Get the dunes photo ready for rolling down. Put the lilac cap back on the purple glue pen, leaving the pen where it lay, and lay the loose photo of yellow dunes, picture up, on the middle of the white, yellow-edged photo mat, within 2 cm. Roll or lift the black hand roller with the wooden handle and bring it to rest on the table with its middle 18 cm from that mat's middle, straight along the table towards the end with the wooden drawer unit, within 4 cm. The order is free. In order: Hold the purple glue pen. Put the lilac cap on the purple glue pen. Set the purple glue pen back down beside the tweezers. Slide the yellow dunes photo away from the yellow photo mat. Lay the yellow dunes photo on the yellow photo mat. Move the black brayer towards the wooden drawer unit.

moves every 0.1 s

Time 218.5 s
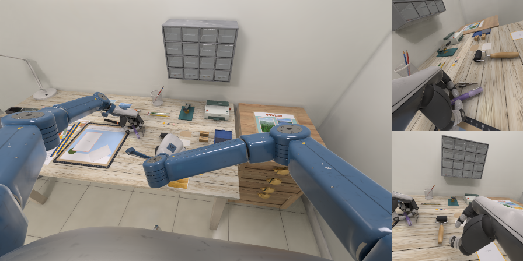C545 R461652375465583544552478583012t521544677i522592678m509562605r486557594l470556584e577596336 L401684439512597481416500445000t525449655i526420656m509437589r486439579l468441572e377584337

Rt501512497i501502500
Rt501512497i501502500
Rt502511496i501502500
Rt502511496i501502500
Rt502511496i501502500
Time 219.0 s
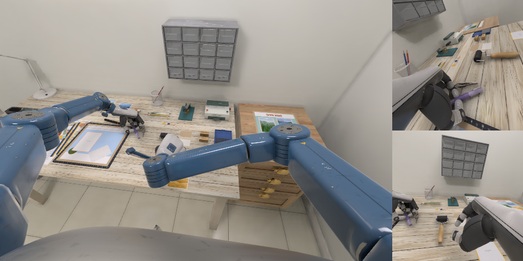C545 R461652375465583544552478583000t524564670i524595678m509562605r486557594l470556584e577596336 L401684439512597481416500445000t525449655i526420656m509437589r486439579l468441572e376584337

Rt502511495i501502500
Rt502511495i501502500
Rt502510495i501502500
Rt503510494i502503500
Rt503510494
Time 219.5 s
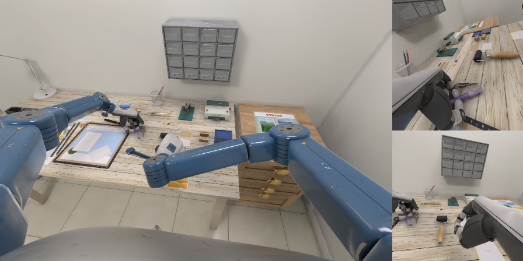C545 R461652375465583544552478583000t528581662i526599678m509562605r486557594l470556584e577596336 L401684439512597481416500445000t525449655i526420656m509437589r486439579l468441572e376584337

Rt502510493i501503500 Lt501496498i501504498
R502500497501499499500t502509493i502503500 Lt500499499i500501499
R504501494501498498500t502509493 Lt500501500i500499500
R506503490502496495500t502507494
R508504487503494493500t501506495i501500500 Lt500501500
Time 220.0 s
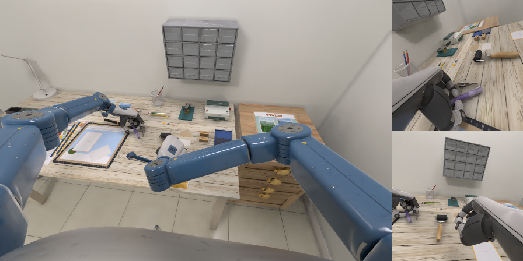C545 R463653373468584544547474584000t532593652i529603678m509562606r486557594l470556584e577595336 L401684439512597481416500445002t525450654i526418656m509437589r486439579l468441572e376584337

R510506484505492491500t501507494i501500500e504491503 L501497498t500501500i500499500
R512507481505491490500t504508492e504489504 L501494498t500503500i499497500
R513508480505491490500t506508492e503491503 L500488497501500499500t500508501i499492500m500501505r500502503l501502503
R513508480505491489500t505507495e503491503 L499480496502500498500t499510500i498489500m500502509r500501505l500502505
R513509479505491489500t504507495 L496469495503500496500i499491500m500502510r500503510l501503505
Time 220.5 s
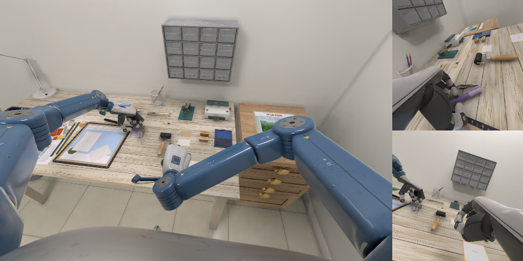C545 R469657363476584548526458587000t537598647i530605678m509563606r486557594l470556584e580590337 L401678438514597482416502445015t525460654i524408656m509438597r486440584l468443576e372581334

R512509479505491489500t504507495e506501499 L492461493505499493500t499503500m500500509l501501506
R512509480504491489500t503507495e510508496 L485459491508495492500m499499506r499499505l501500505
R512509481504491490500t503507495e513512494 L479461488510490492500m499499504r500500503l500499504
R511508481504491491500t502507495e513512493 L474467487511485494500m500500502r500500503l500500502
R511508481505492491500t502507495i500496500e512513493 L470474486512481496500r500501502l501500502
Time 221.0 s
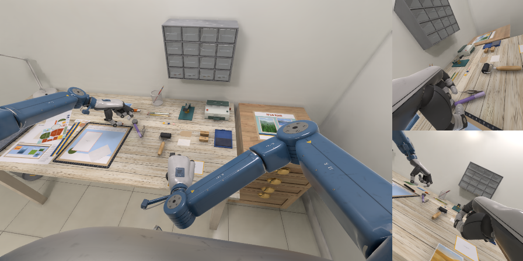C545 R476662354484584552503448585000t539601647i530608678m509562605r486557594l470556584e584593336 L391660435525597502427520435018t524461655i524405656m509438605r486442592l469444582e350572316

R511508482505492491500t500507495i500496500e512513492 L468478486513476498500m500500501r500501502
R511510483504492491500t495508494e514515491 L464479485514472499500l501501502
R509510486503493493500e513514491 L466480485513474499500
R507508491502496496500t496508494e509510494 L473485487510479499500
R504506495501498498500t496508494i500495499e505506496 L480489491508483500500
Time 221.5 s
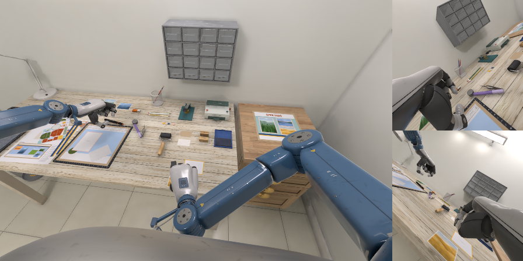C544 R480666348488582555487443581000t536603647i529610679m509562605r486557594l470556584e590600332 L376651431519594529457535417018t524461655i524405656m509438605r486443594l470445585e332564289

R503506496501498498500t497508494e503505497 L482490493507485500500
R502504496t497507495i501495500e503504498 L486490493506488500500
R502501497i501496500e502503498 L493492495504492500500
R501499498500500500500t497505496e501502499 L498494497503495500500
Rt497504497e501502499 L498495497502497501500
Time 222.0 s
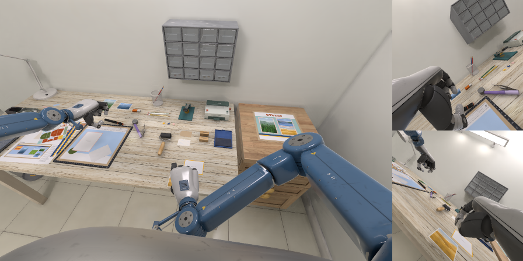C544 R481669347489582556485443581000t535606647i529613678m509562605r486557594l470556584e591602331 L368648429513590542475544414018t524461655i524405656m509438605r486443594l470445585e329557282

R501500499t497504497i501495500 L498496496501497501500
R501500499 L499494497502497500500
L498495497502496500500
L497496496501496501500
R500500499 L497494497501496501500
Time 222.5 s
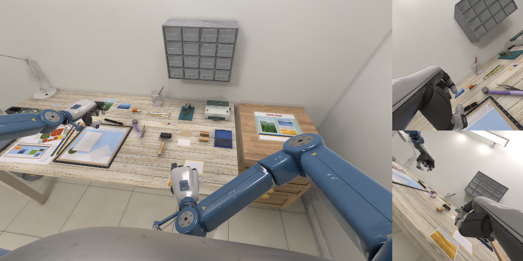C544 R481669347489582556485443581000t535606647i529613678m509562605r486557594l470556584e592603330 L366647428510589545480546414018t524461655i524405656m509438605r486443594l470445585e329552282

L496495497501496500500
Re502503498 L496495497502497500500
R501499499 L497495496502497501500
L497495496502496501500
R501500499 L497495497502496500500
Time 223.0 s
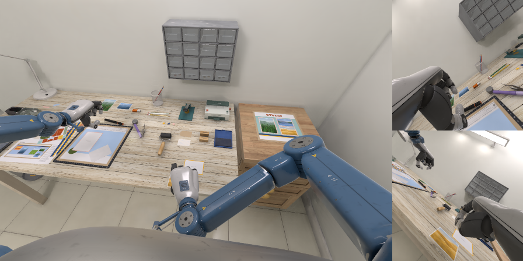C544 R481669347489582556485443581000t535606647i529613678m509562605r486557594l470556584e592604330 L364645428507587548485549414018t524461655i524405656m509438605r486443594l470445585e329550281

L497496497501496500500
L497496497501497500500
L495494497502495501500
L485489493506487501500e495507489
L474483489511477501500e494513483
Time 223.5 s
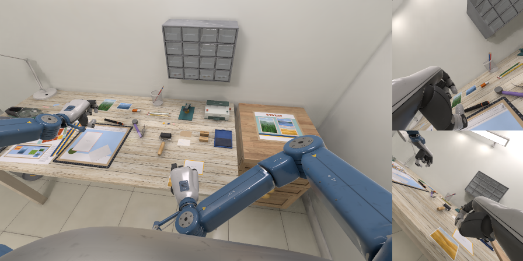C544 R481670346489582556485443581000t535606647i529613678m509562605r486557594l470556584e592604329 L359643427501585553495553415018t524461655i524405656m509438605r486443594l470445585e327551277

R501499498e500501500 L469483485512474500500e496514485
Re501501498 L472484488511476501500e499508496
L479489492508482501500e501503505
L487493496506487501500
L494495498503493501500
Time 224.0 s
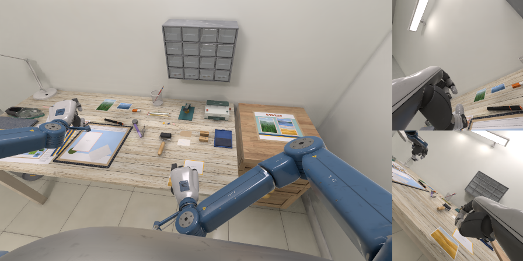C544 R481670347489582556485443581000t535606647i529613678m509562605r486557594l470556584e593605329 L344636422479575563525567430018t524461655i524405656m509438605r486443594l470445585e326555272

hold
L501497499
hold
L501498499
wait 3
L501498499
hold
hold
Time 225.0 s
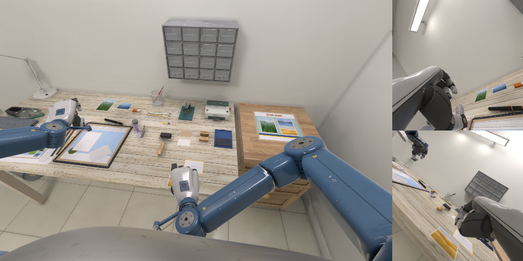C544 R481670347489582556485443581000t535606647i529613678m509562605r486557594l470556584e593605329 L344636422478575563525567430018t524461655i524405656m509438605r486443594l470445585e326555272

R501503497e502506496 L501498499
R502508495e505515490
R503516491501499500500e510528481
R504522488e513536473
R505526487e509531476
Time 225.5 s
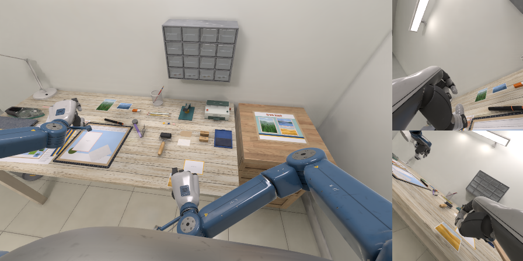C544 R482676344489582556484443581000t535606647i529613678m509562605r486557594l470556584e597615322 L344636422478575563525567430018t524461655i524405656m509438605r486443594l470445585e326555272

R504525488e503520485 L501498499
R503521491e500512492
R502515495e499508495
R501511497e499505497
R501508498e498503498
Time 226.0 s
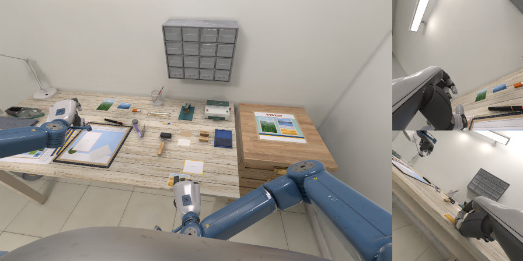C544 R483686340489582556484442580000t535606647i529613678m509562605r486557594l470556584e597622317 L345636423478575563525567430018t524461655i524405656m509438605r486443594l470445585e326555273

R501505498
R501504497i501496500
R500503493e500507495
R499502489t498503498e501511490
R499501486t498502498e502514487
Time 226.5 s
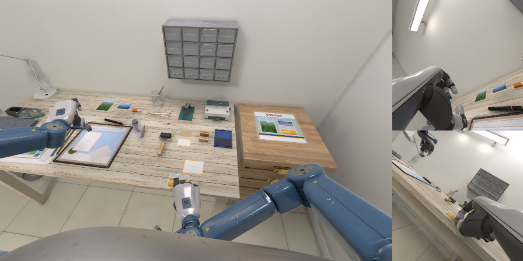C544 R482688338489581557484442580000t533608646i529618678m509562605r486557594l470556584e597625315 L344636423478575563525567430018t524461655i524405656m509438605r486443594l470445585e326555273

R499501485e502514487
R499501485499500500500e501514487
R499501486t498502498i500495500e501513487
R499501488e502512487
R500501492e503510489
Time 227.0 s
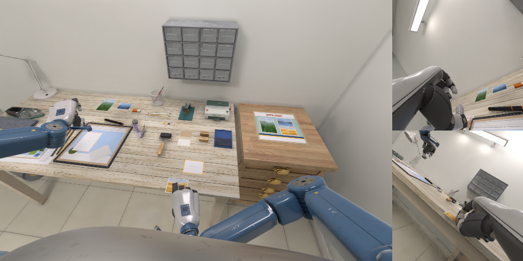C544 R482688332489582557484442580000t532608645i529619678m509562605r486557594l470556584e599632308 L344636423478575563525567430018t524461655i524405656m509438605r486443594l470445585e326555273

R500501495e502506493
hold
Ri501496500
hold
R501500499
R501499499
R501496499
